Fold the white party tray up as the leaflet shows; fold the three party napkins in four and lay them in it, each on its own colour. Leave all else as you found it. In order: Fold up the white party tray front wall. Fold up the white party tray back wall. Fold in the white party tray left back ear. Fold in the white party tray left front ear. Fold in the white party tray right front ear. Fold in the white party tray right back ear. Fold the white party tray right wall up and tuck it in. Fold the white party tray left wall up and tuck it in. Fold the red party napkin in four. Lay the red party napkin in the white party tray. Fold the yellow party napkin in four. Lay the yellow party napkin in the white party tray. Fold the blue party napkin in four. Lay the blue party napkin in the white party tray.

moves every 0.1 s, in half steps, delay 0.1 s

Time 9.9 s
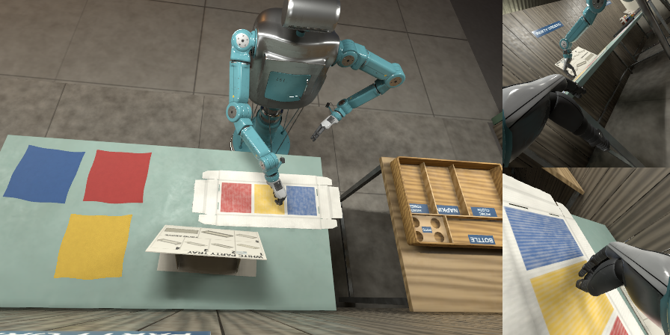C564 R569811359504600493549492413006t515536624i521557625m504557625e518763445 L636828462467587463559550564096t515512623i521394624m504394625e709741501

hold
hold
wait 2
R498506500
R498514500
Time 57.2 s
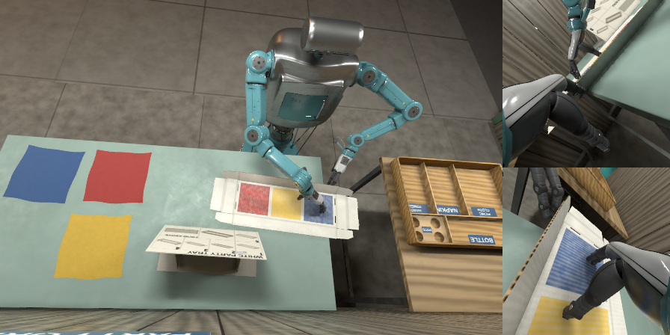C564 R611815354499600493590498455096t515487622i521606624m504608625e539764416 L644816392486595472540531586096t515512623i521394624m504394626e721747454

Rm506491503
hold
L498500492500502498500
Rm506490502
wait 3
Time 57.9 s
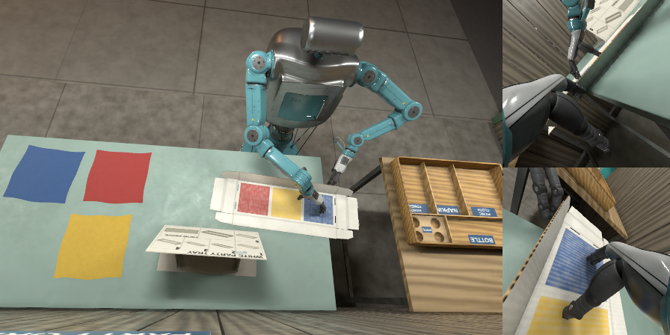C564 R611815354499600493589498455096t515487622i521606624m504608625e539764416 L644816392487595472541531586096t515512623i521394624m504395625e721747454

hold
Rm505489503 Lm501490496
Rt501506501
hold
Lm501489497
Rm505488502
Lm501488497
hold
Rm505487503
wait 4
Lm501490497
Rm505487503
Rm505486503
Lm502490497
hold
Lm502491497
Lm501491497
hold
hold
hold
Rm505486502
hold
Lm500491498
Rt502506501m506485502
hold
L498500492
L498500490502502498500
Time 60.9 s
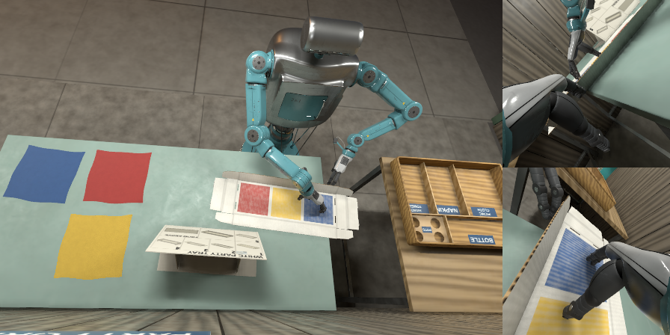C564 R612815354499600493589498455096t515488622i521606624m505606625e539764416 L644816392487595472541531586096t515512623i521394624m504393626e721747454

Rm504486503 L498500486504502498500m500491497
Rm503487503 L498500484506502498500
L498498482508500496500
L498496480510500494500
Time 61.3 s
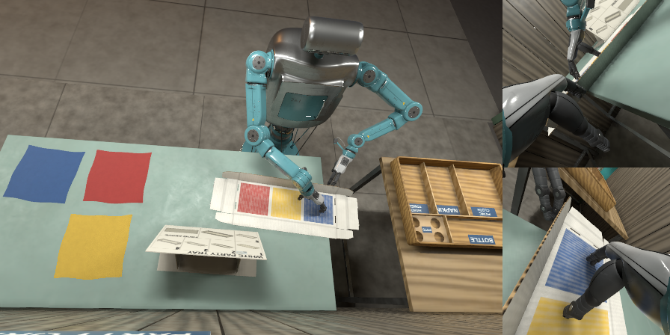C564 R612815354499600493590498456096t515488622i521606624m506605625e539764416 L644816391487595473541530586096t515512623i521394624m504394626e720746453

Rm503488503 L498494478514500494500
L496490478518500492500
Rm503488503 L496488480520500492500
L496490480520502492500m499490497
